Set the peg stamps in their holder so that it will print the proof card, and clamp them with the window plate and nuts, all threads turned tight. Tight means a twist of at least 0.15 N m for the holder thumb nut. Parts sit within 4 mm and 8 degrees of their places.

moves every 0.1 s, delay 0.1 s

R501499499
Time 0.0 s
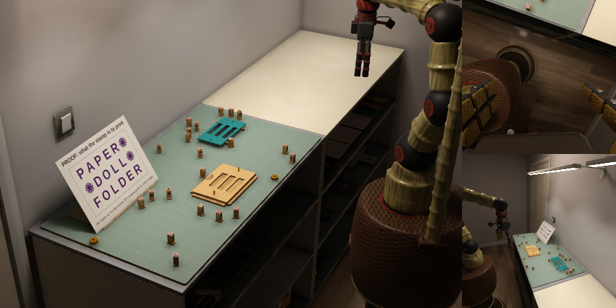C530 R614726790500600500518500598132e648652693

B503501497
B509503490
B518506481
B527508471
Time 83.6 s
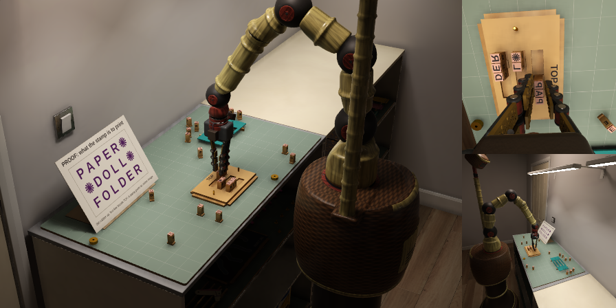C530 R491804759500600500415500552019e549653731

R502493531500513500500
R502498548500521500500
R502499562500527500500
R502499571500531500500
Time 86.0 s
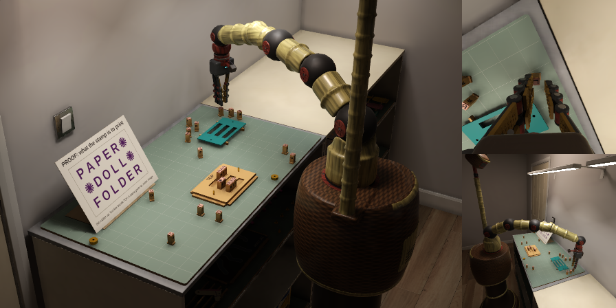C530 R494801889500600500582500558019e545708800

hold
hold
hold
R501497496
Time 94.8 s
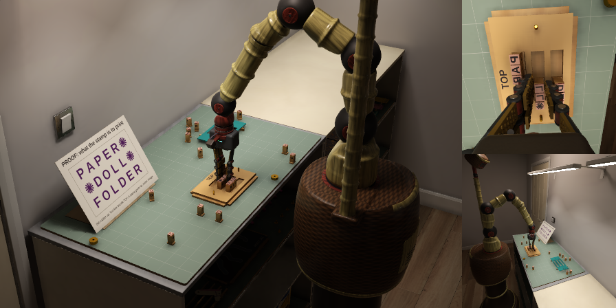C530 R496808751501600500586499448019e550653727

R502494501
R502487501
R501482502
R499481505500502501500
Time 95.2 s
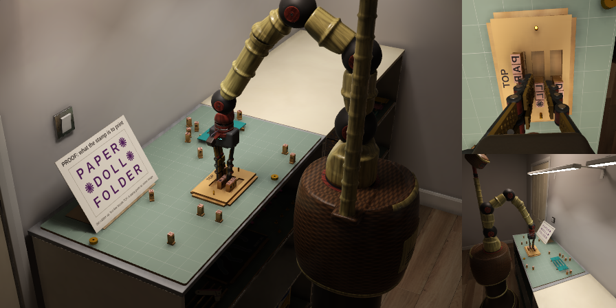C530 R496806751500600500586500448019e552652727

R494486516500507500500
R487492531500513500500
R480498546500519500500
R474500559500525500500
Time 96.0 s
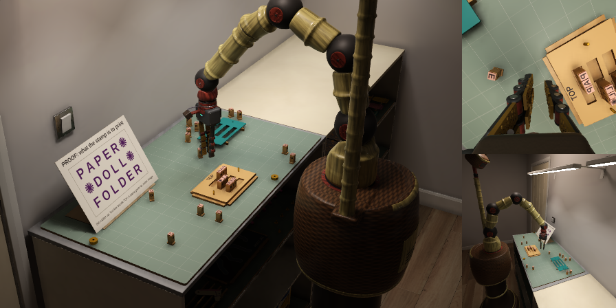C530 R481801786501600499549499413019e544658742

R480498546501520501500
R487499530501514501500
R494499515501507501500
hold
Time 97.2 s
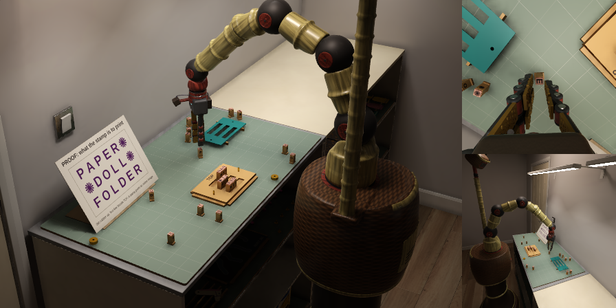C530 R473801803500600500525500403019e538667753

hold
hold
R500502500500501500507
R499506500
R499514499500501500500
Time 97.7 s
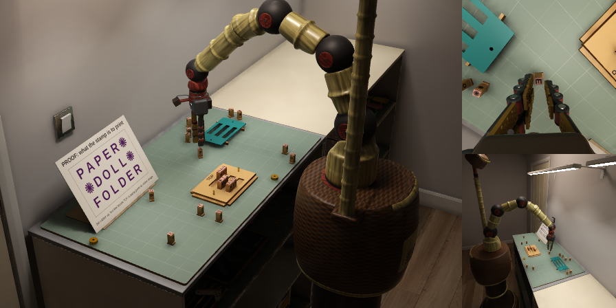C530 R473802803500600500525500403019e538667753

R500520499
R502519499
R501511500
R501503500
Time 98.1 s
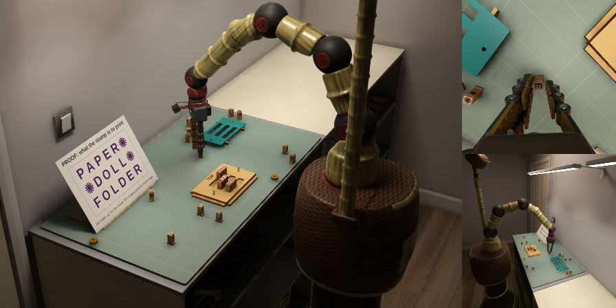C530 R472809803501600500524499403026e535671755

R502500499
hold
hold
hold
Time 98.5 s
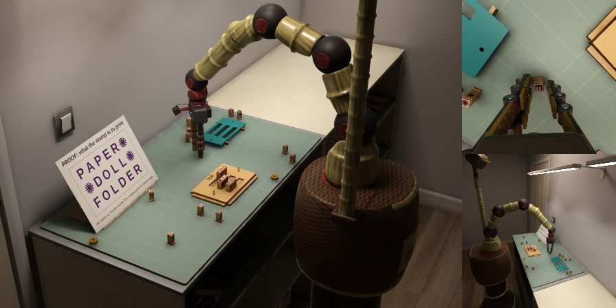C530 R473810803500600500524500403026e535672755

R501499500500500500484
hold
hold
R501498499
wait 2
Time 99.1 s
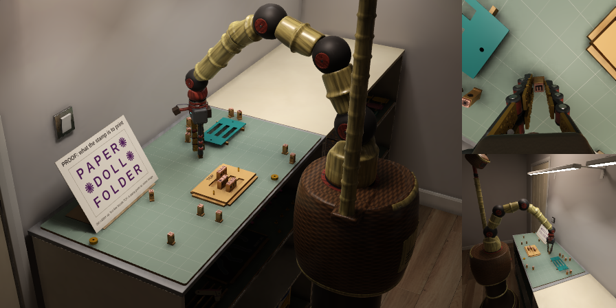C530 R473810803500600500524500403017e535672756

hold
hold
R501495500500500501494
R501488500
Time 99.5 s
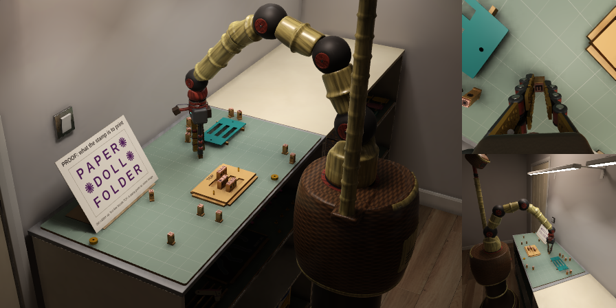C530 R473810803500600500524500403015e535672755

R501477500
R501465499
R502463495500498500500
R505472487500494499500
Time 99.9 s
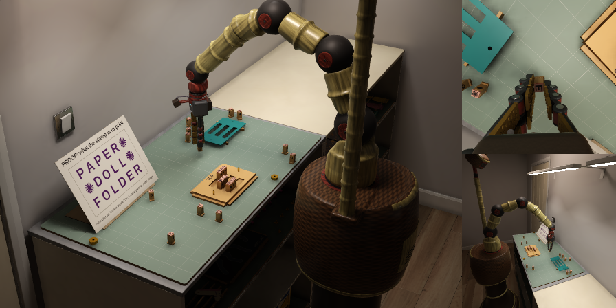C530 R473801803499600500524500403015e538667753

R510485472500488499500
R515494456500480500500
R519497442500473500500
R523498434499470500500
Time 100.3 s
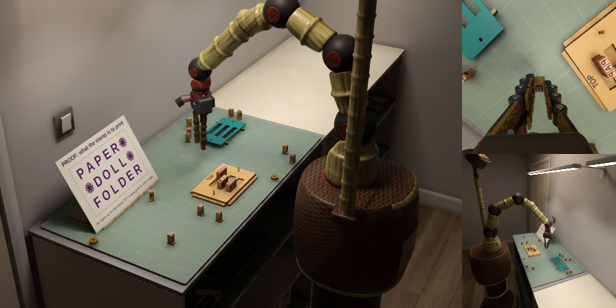C530 R477796790499600501544501410015e542659746

R523498433499469499500
R523498435499470499500
R520499445499474499500
R515501459498480500500
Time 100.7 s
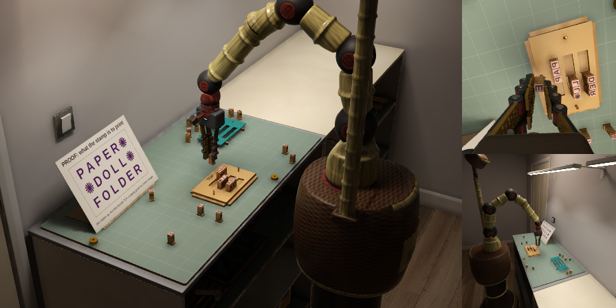C530 R486795763500600502577501436015e550652732

R510507476498488500500
R505516490
R502520498499499500500
R501517500
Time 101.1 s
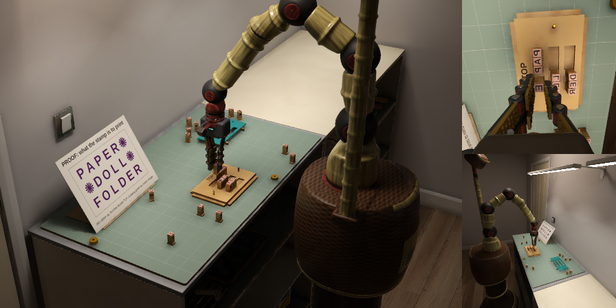C530 R489799754500600500585500448015e551650727

R501510500
hold
hold
R502498500
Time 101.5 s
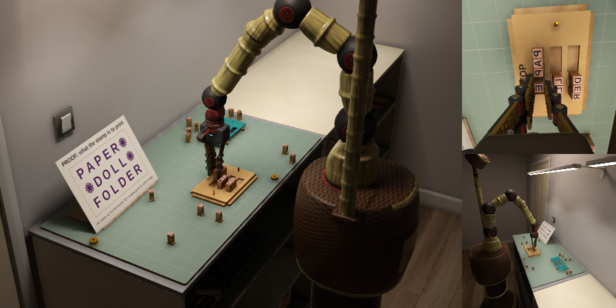C530 R488804754500600500585500448015e548653728

hold
hold
hold
R501498501
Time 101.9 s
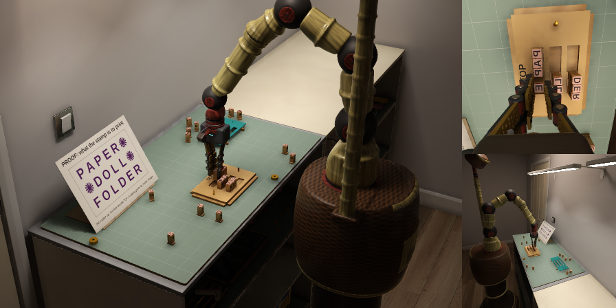C530 R488804754500600500585500448015e548653728

hold
hold
R502499501
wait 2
R502501501
R502503502500499500500
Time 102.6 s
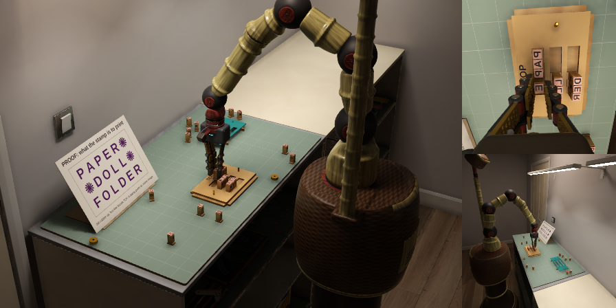C530 R489804754500600500585500448015e548653728

R503504502
R502503502
R502503501
R501502501
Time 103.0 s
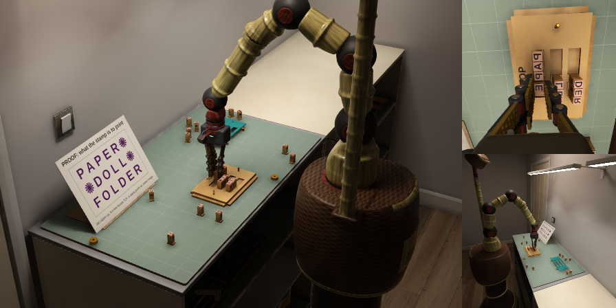C530 R489806755500600500586500449015e547654729

R501502500
R502502501
hold
R502500501
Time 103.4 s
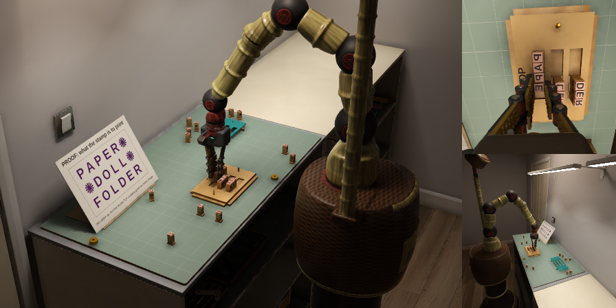C530 R489808755500600500586500449015e546655730

hold
hold
hold
hold
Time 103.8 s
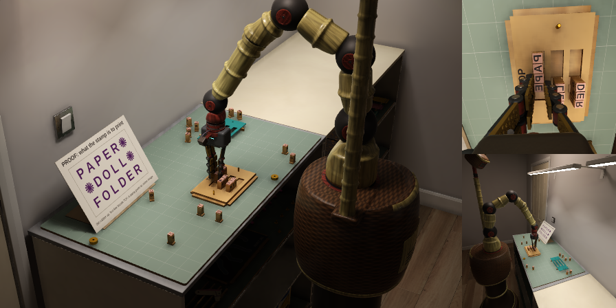C530 R489808755500600500586500449015e546655730

R502498501500500500510
R502498501500500500504
hold
hold
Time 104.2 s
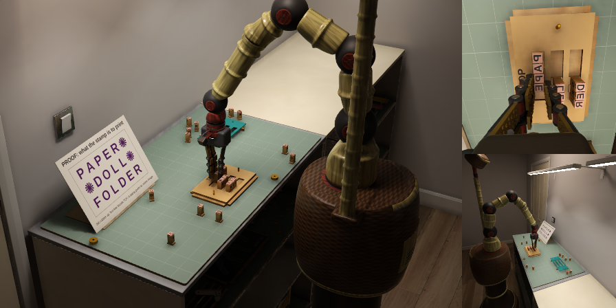C530 R489808755500600500586500449015e546655730

hold
hold
R501495500
R501489500
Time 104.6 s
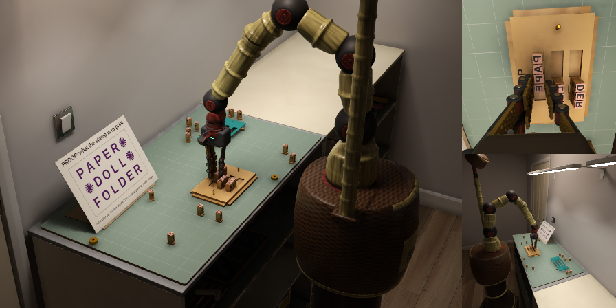C530 R489808755500600500586500449019e546655730

R501483502500501500500
R500481505500502500500
R498485515500505500500
R494492531500510500500
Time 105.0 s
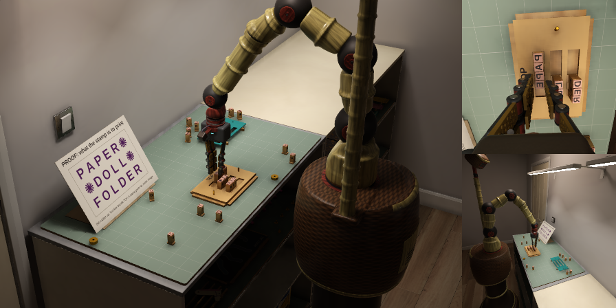C530 R489803756500600500585500448019e549653729

R491498549500515500500
R488500562500520500500
R487499570500522500500
R487499573501523500500
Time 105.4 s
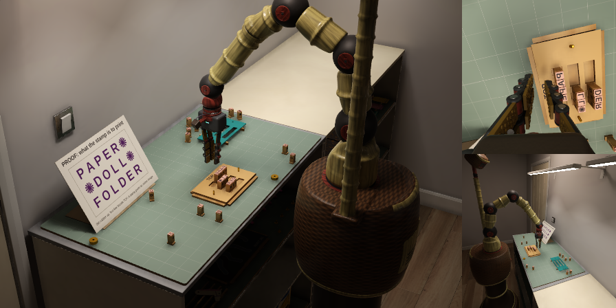C530 R485801773500600500574500432019e546656738

R486498573501524500500
R486498572501524500500
R486498572501524500500
R486499573502524500500
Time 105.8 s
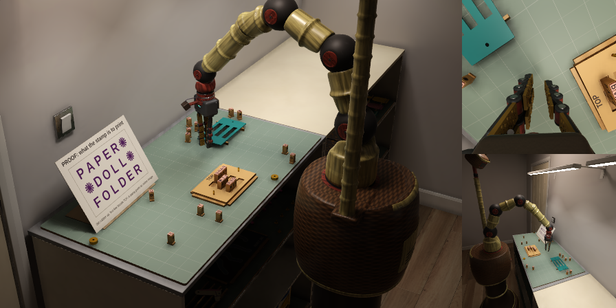C530 R479801803500600498548498412019e541664753

R485499573502524501500
R485499572502523501500
R486499569502522500500
R488499563502521500500
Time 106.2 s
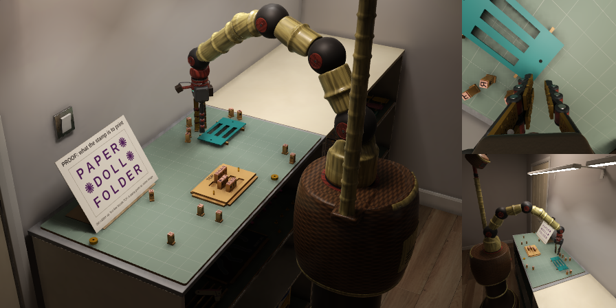C530 R473801832500600499516499401019e536678769

R490499551502517500500
R493498533502512501500
R496498516501506501500
hold
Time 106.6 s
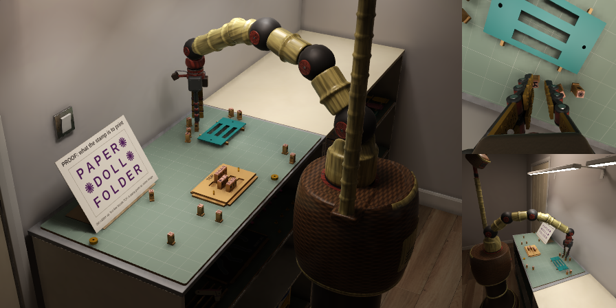C530 R469802854501600499492499400019e533692781

R500497499
hold
R500498499501500500500
hold
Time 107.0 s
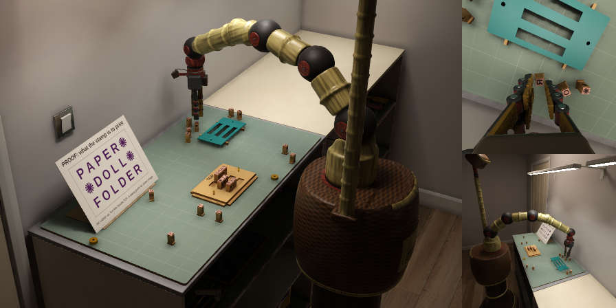C530 R469801856500600499490499400019e533693782

R500499499500500500507
R499501498500501500500
R497505498501502500500
R497513498
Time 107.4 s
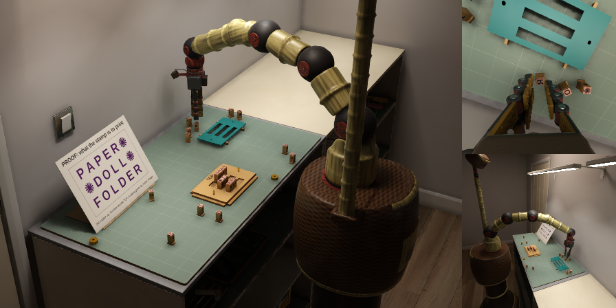C530 R468802856500600500490500401019e533694782

R499519498
R501518498
R501511499
R501504498
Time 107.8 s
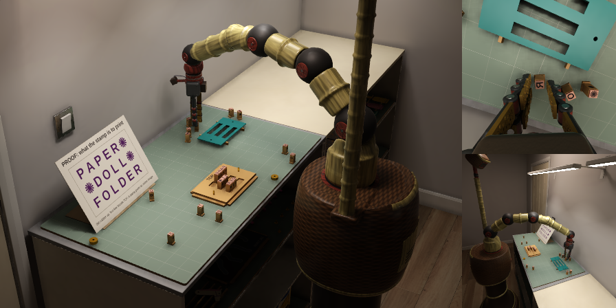C530 R467809856500600500489500401026e531698783

hold
R501498498
hold
hold
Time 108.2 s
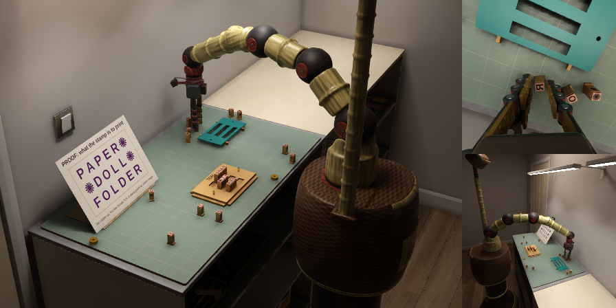C530 R467810856500600500489500401026e531698783

hold
hold
R501497497
R500497496
hold
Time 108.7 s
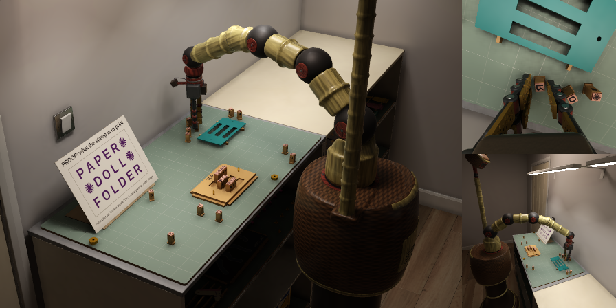C530 R467810856500600500489500401026e531698783

hold
hold
R501498499500500500484
hold
hold
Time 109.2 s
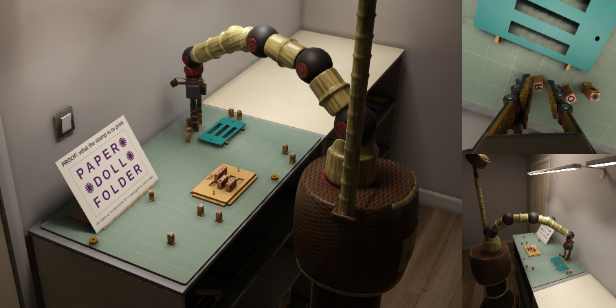C530 R467810855500600500489500401026e531698783

hold
hold
hold
hold
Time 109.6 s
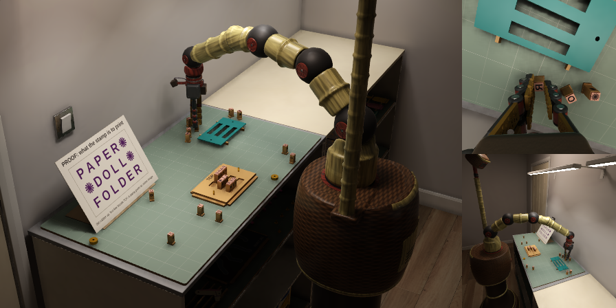C530 R467810855500600500489500401016e531698783

hold
R501495498500500500494
R501490498
R501480499
R501468498
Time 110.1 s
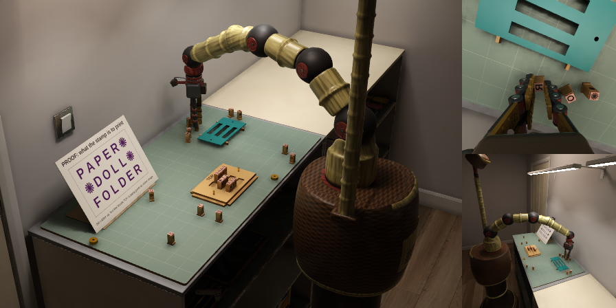C530 R467809855500600500489500401015e532697783

R501462495500499500500
R502469487500497500500
R505482475499493500500
R508492458499488500500
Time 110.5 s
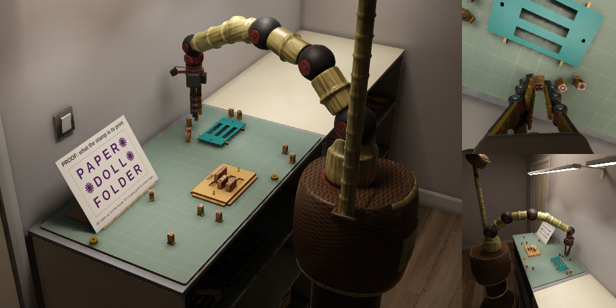C530 R468797853500600500490500400015e533689780

R510496444500483500500
R512497434500480500500
R514497429499478499500
R514497429499478499500
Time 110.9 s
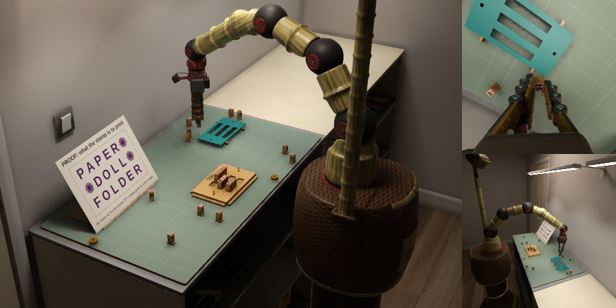C530 R471796833499600501512501401015e537675768

R513498429499478499500
R513498430499478499500
R513498430499478499500
R514498430498478500500
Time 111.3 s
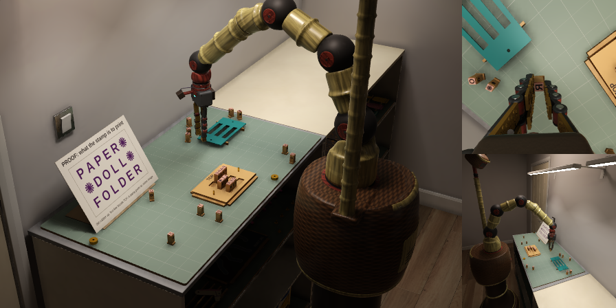C530 R476795808500600501538501408015e541662752

R514498430498478500500
R514498430499478500500
R513498431499479499500
R513498434499480499500
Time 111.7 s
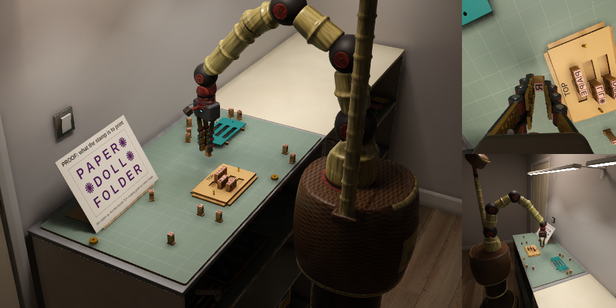C530 R481795776499600501567501426015e547654737

R511499443498482500500
R509501458498486500500
R506505474498491500500
R503514489
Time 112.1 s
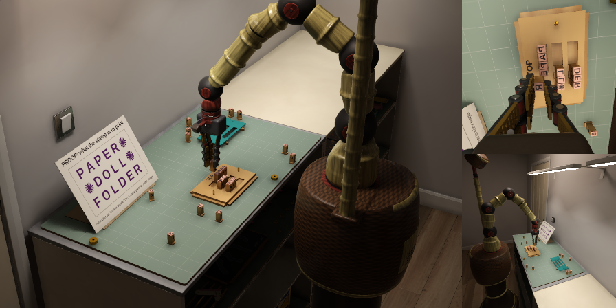C530 R486796753500600501584501445015e551649726

R501520497
R501518500500500500500
R501510500
R502504500
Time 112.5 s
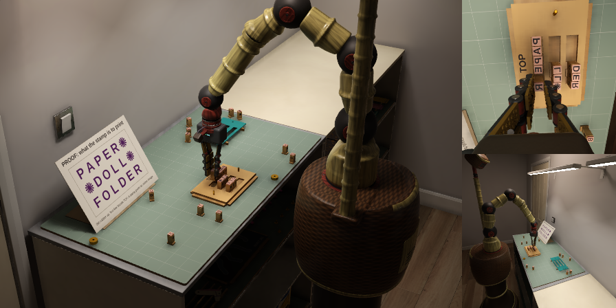C530 R486803750501600500586499448015e547652726

hold
hold
hold
hold
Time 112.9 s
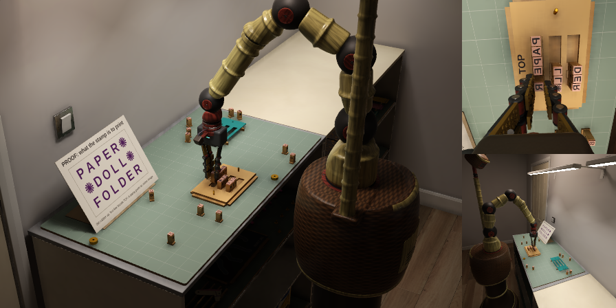C530 R486804750500600500586500448015e547653726

hold
hold
R502499502
hold
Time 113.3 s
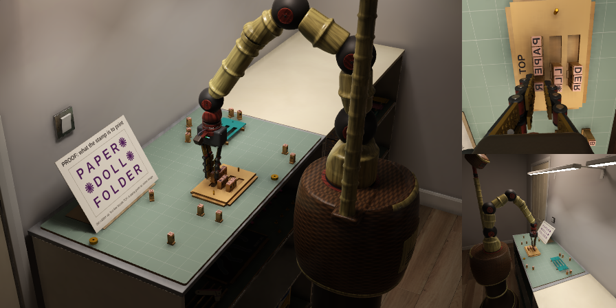C530 R486804750500600500586500448015e546653727

hold
hold
R502500501
R503503502
R503504502
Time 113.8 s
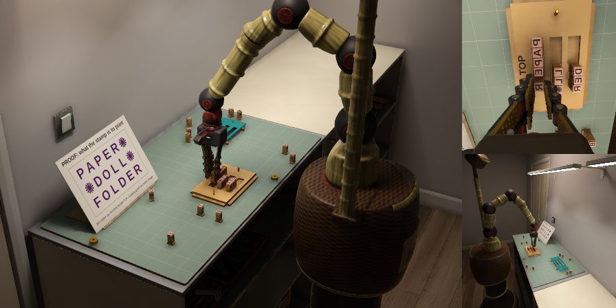C530 R486805750500600500586500448015e546653727

R502503502
R502502501
R502503501
R502503501
